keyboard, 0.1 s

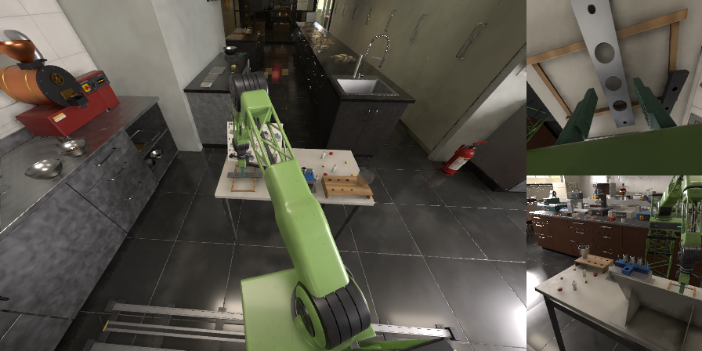R -139 886 892, 0 100 0, 0 0 100, 60. Base. Camera 938, 0 72 69, 100 0 0

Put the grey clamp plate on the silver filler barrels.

> d1 f4 s1
